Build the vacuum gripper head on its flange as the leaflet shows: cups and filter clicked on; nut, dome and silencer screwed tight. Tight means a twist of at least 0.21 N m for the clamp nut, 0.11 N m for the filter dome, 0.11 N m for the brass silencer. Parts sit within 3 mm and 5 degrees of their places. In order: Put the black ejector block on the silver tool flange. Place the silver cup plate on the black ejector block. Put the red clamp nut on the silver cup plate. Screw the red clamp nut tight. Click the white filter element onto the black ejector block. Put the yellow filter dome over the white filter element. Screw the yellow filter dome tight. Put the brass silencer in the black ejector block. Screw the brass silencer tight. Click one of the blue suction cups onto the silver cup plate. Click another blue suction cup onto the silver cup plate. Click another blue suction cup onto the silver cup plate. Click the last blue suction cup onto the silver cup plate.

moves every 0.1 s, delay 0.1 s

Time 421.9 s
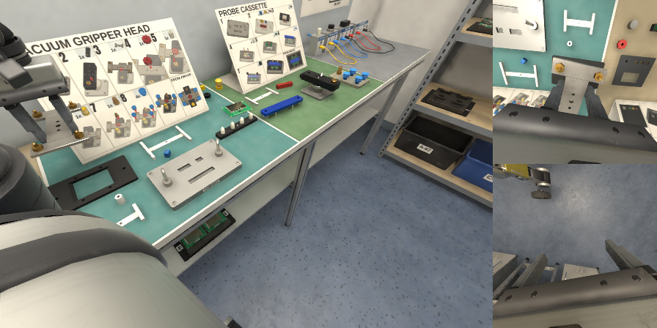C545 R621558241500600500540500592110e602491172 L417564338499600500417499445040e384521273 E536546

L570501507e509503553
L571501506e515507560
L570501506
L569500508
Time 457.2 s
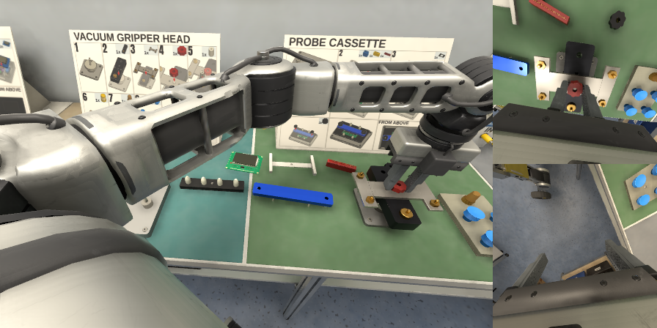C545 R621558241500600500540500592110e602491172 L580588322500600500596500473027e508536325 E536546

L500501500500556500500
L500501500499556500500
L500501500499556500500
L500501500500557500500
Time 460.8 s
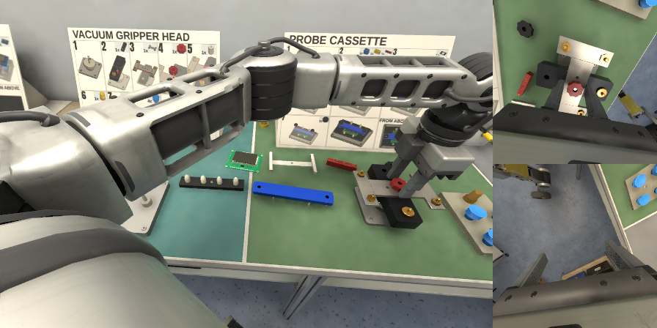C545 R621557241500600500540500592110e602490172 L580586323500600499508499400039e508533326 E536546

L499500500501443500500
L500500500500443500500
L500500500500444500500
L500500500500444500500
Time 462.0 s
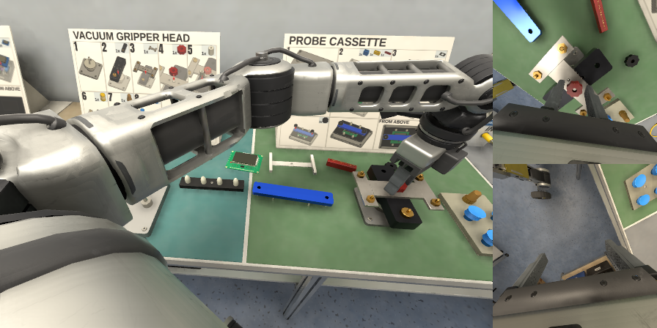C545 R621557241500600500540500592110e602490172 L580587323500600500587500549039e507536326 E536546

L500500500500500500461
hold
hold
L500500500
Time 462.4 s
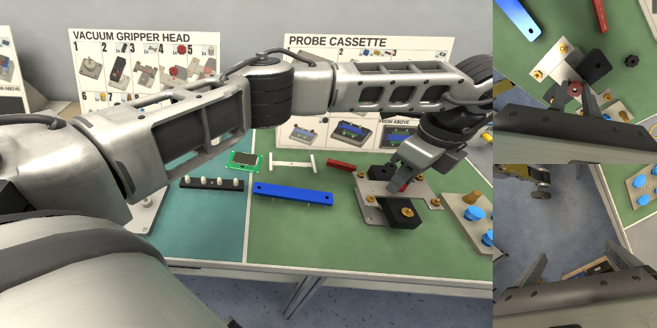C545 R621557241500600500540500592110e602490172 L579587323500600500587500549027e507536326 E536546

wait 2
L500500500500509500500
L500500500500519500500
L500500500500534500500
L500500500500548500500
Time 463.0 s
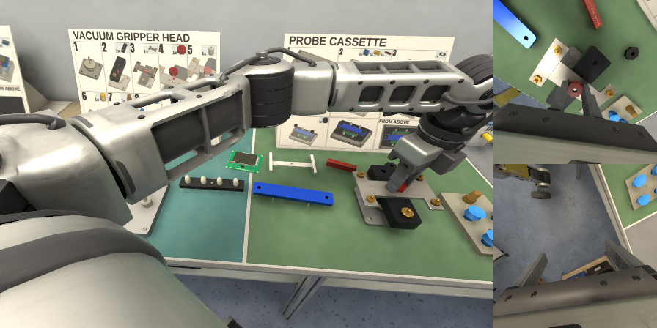C545 R621557241500600500540500592110e602490172 L579587323500600500595500532027e507536326 E536546

L500500500500555500500
L500501500500556500500
L500500500500556500500
L500500500500556500500
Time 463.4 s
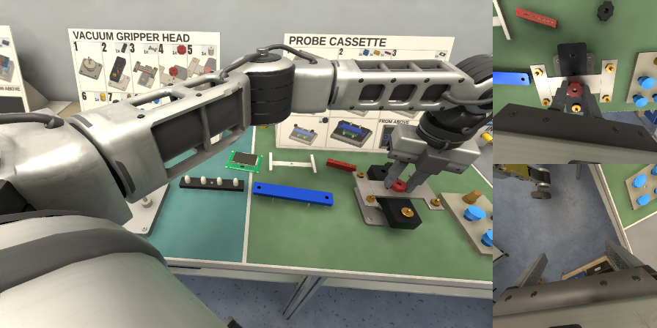C545 R621557241500600500540500592110e602490172 L580587323500600500589500454027e507535326 E536546

L500500500500557500500
L500500501500557500500
L500500501500556500500
L500500501500556500500
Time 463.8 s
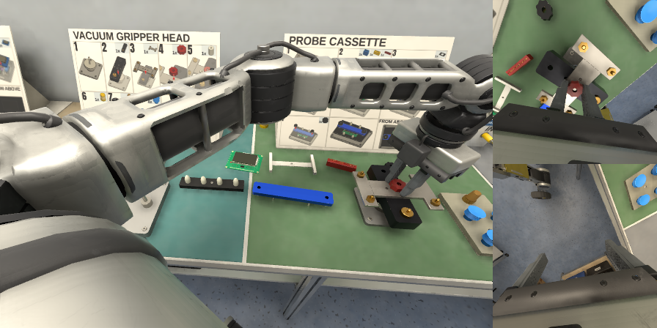C545 R621557241500600500540500592110e602490172 L580587323500600500525500403027e508534326 E536546

L500500501500556500500
L500500501500556500500
L499500501500556500500
L499500501500556500500
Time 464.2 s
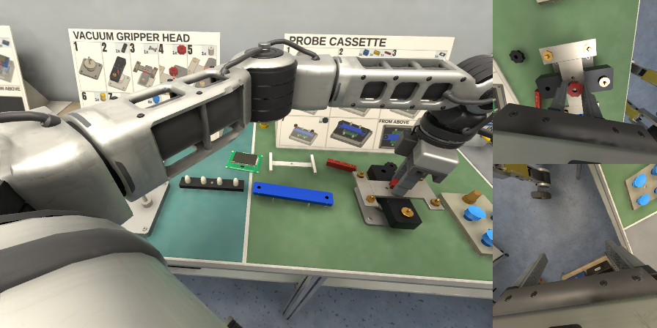C545 R621557241500600500540500592110e602490172 L580587322500600500445500416027e508533326 E536546

L500500501500556500500
L500500502500556500500
L500500502500557500500
L500500502500557500500
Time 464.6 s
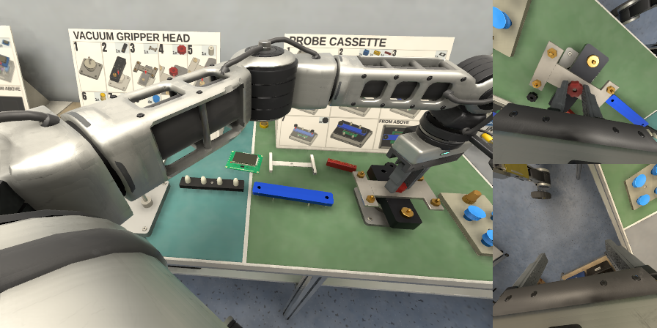C545 R621557241500600500540500592110e602490172 L580587322500600499401500484027e508533326 E536546

L500500501500556500500
L500500501501556500500
L500500502501556499500
L501500502500554500500
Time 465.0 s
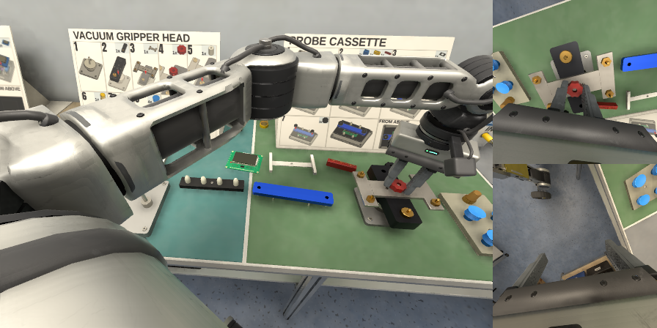C545 R621557241500600500540500592110e602490172 L579587322500600500422500563027e508532326 E536546

L501500501500541500500
L501500501500525500514
L501500501500505499513
L501500500500486500500
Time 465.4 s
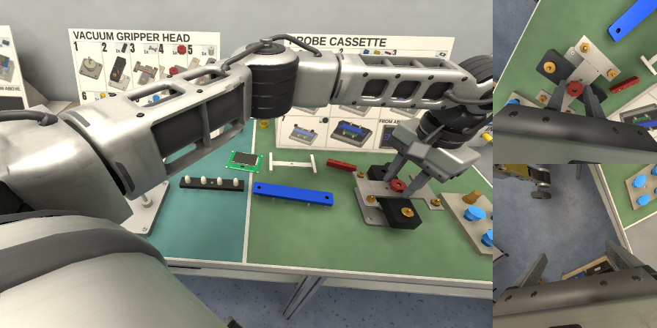C545 R621557241500600500540500592110e602490172 L580587323499600500463500593041e508532326 E536546

L500500499500466500500
L500500499500452500500
L500500500500445500500
L500500501500444500500
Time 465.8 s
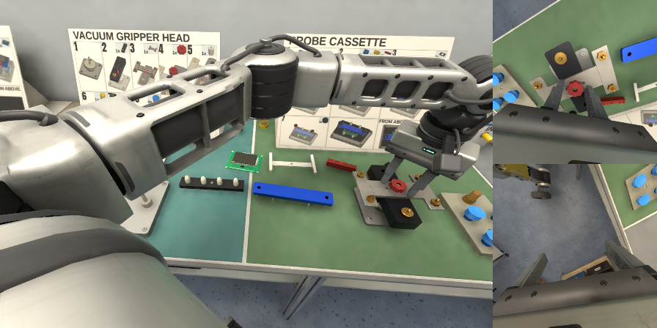C545 R621557241500600500540500592110e602490172 L580587322500600500420500560040e508532326 E536546

L500500500500444500500e500504500
L499500500500444500500
L499500500500444500500
L500500500500443500500
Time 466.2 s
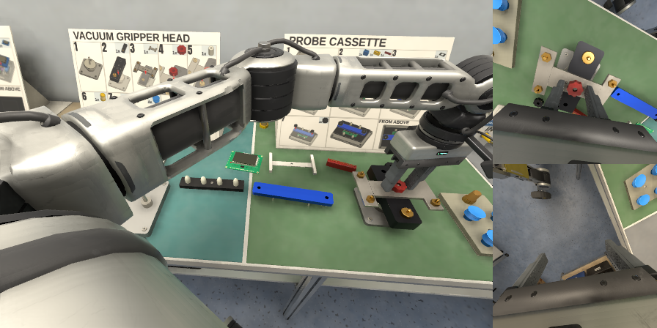C545 R621558241500600500540500592110e602490172 L580587322500600500402500481040e508533326 E536546

L501500500500443500500
L500500500500444500500
L500500500500444500500
L500500500500444500500
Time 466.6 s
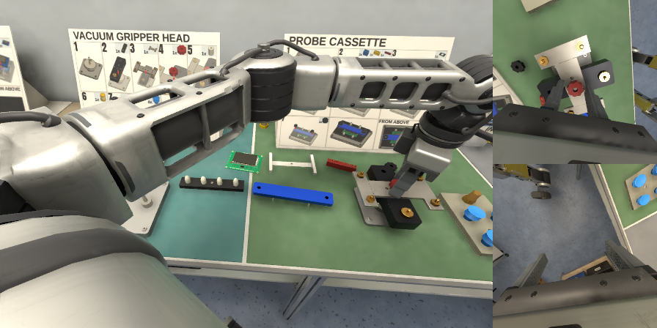C545 R621558241500600500540500592110e602490172 L580587323500600500448500415040e507534326 E536546

L500500499500444500500
L499500499500444500500
L499500500500444500500
L500500501500444500500
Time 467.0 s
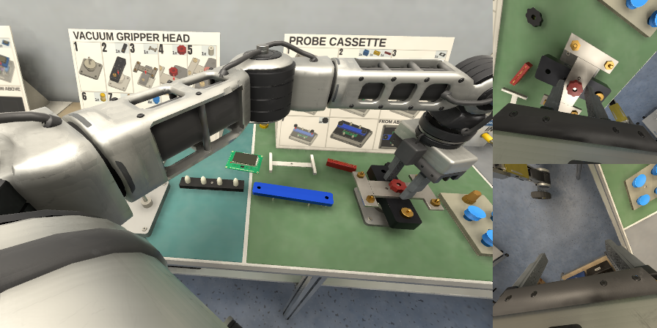C545 R621558241500600500540500592110e602490172 L579587322500600500528500404040e507534326 E536546

L500500500500443500500
L500500500500443500500e502505499
L500500500500444500500
L501500500500444500500
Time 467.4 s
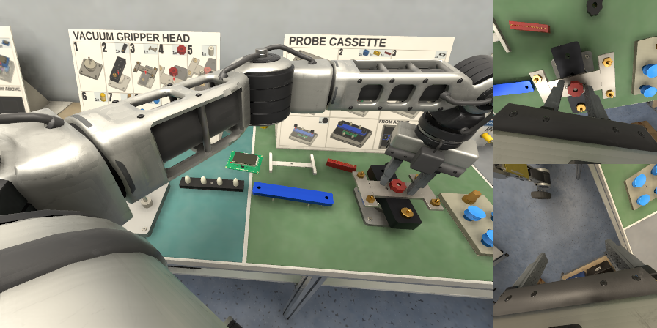C545 R621558241500600500540500592110e602490172 L579587323500600500590500457040e507535326 E536546

L500500500500444500500
L500500500500446500500
L500500500500459500500
L500499500500474500500
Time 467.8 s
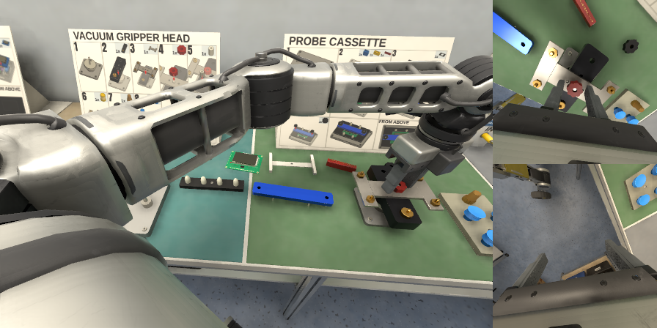C545 R621558241500600500540500592110e602490172 L580587323500600500594499534040e507536326 E536546

L500500500500487500500
L500500500
hold
L500500500500501500460
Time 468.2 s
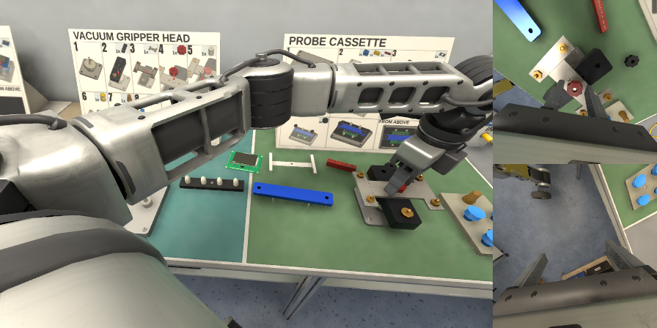C545 R621558241500600500540500592110e602490172 L580587323500600500587500550040e507536326 E536546

hold
hold
hold
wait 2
L500500500500508500500
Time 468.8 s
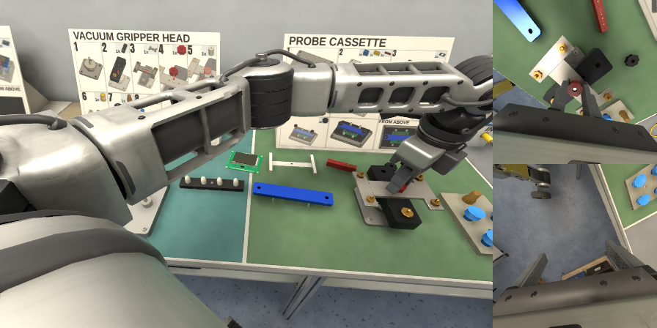C545 R621558241500600500540500592110e602490172 L580587323500600500587500549026e507536326 E536546

L500501500500518500500
L500501500500533500500
L501501500500546501500
L500501500500552501500
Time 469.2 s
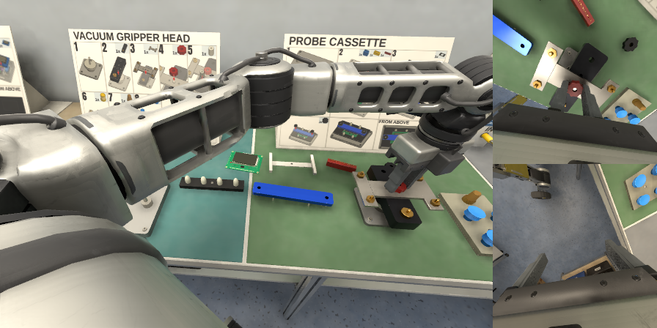C545 R621558241500600500540500592110e602490172 L580587323500600500599500515026e507536326 E536546

L500500500500553500500
L500500500500553500500
L500500500500553500500
L500500500500553500500
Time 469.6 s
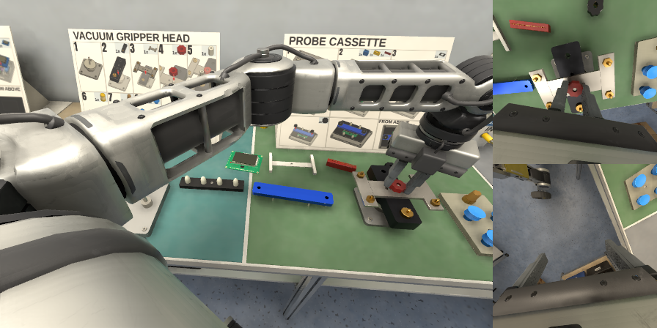C545 R621558241500600500540500592110e602490172 L580587323500600500581500441026e508535326 E536546

L500500500500554500500
L500500500500554500500
L500500500500553500500
L500500501500553500500
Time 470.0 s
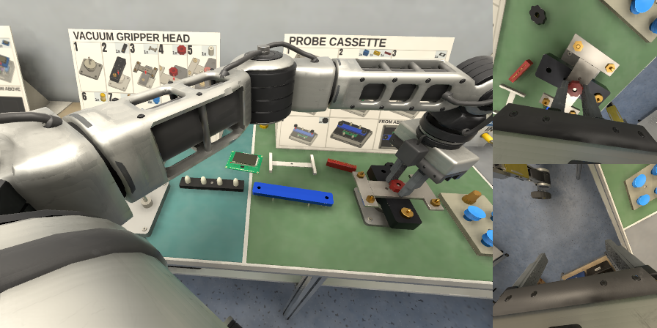C545 R621558241500600500540500592110e602490172 L580587322500600500514500401026e508534326 E536546

L499500501500553500500
L499500501500553500500
L499500501500553500500
L499500501500554500500
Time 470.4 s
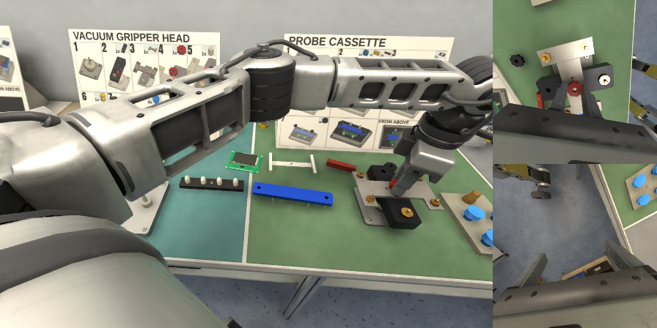C545 R621558241500600500540500592110e602490172 L580587322501600500440500420026e507534326 E536546

L500500501501554500500
L500500500501553500500
L500500500500551500500
L500500500500540500500
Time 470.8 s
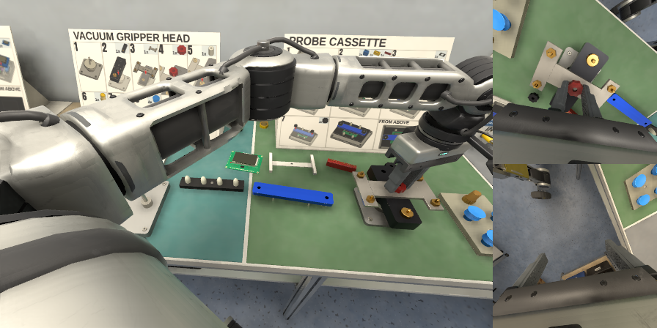C545 R621558241500600500540500592110e602490172 L580587322501600500401501486025e507533326 E536546

L500500500500526500500
L500500500500518500500
L500500500500515500500
L500500500500514500500
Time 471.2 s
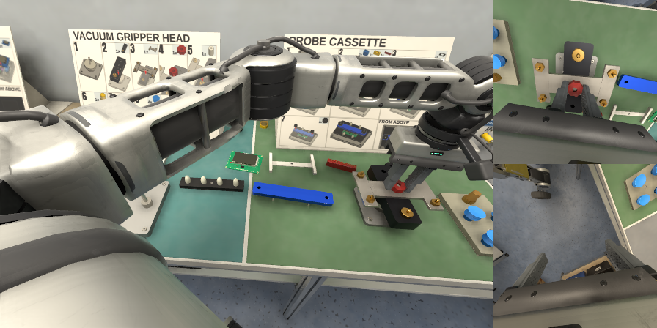C545 R621558241500600500540500592110e602490172 L580587322501600500403501524025e507533326 E536546

L500500500500513500500
L500500500500513500500
L500500500500514500500
L500500500500514500500
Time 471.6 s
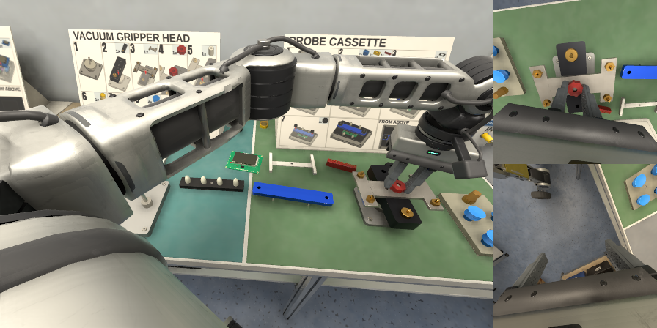C545 R621558241500600500540500592110e602490172 L580587322500600500410501543025e507533326 E536546

L500500500500513500500
L500500500500510500500
L500500500500507500500
L500500500500506500500
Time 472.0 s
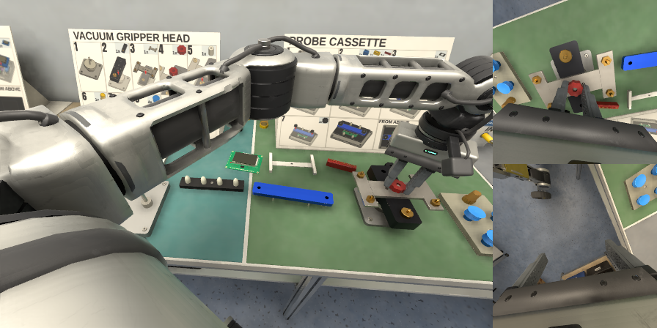C545 R621558241500600500540500592110e602490172 L580587322500600500417501556025e507532326 E536546

L500500500500506500500
L500500500500505500500
L500500500500505500500
L500500500500506500500
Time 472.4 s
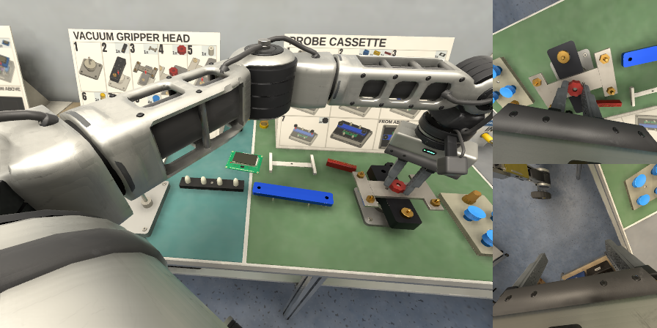C545 R621558241500600500540500592110e602490172 L580587322500600500421500562025e507532326 E536546

L500500500500506500500
L499500500500506500500
L499499500500506500500
L499499500500506500500
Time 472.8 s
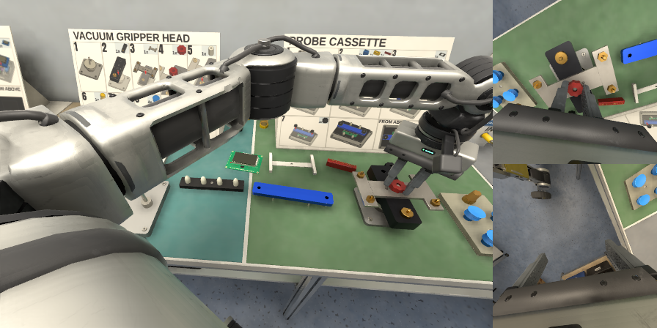C545 R621558241500600500540500592110e602490172 L580587322500600500426501567025e507532326 E536546

L500500500500500500500
hold
hold
hold
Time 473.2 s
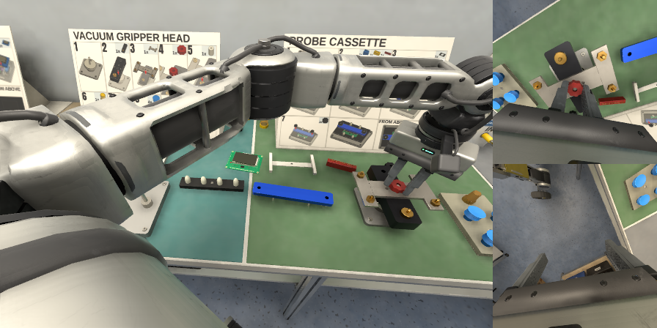C545 R621558241500600500540500592110e602490172 L580587322500600500427501568025e507532326 E536546

hold
L500500500500502500500
L500500500500505500500
L500500500500506500500
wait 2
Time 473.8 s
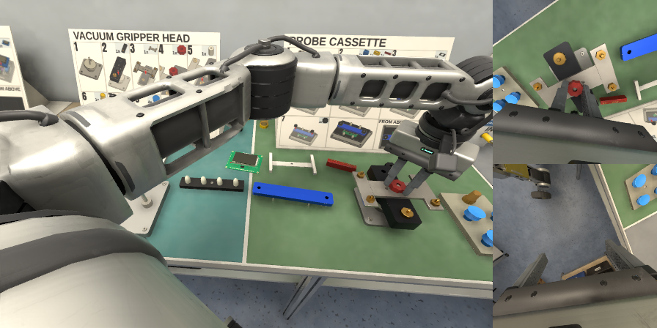C545 R621558241500600500540500592110e602490172 L580587322500600500429500571025e507532326 E536546

L499500500500501500518
hold
hold
L500500500500501500500
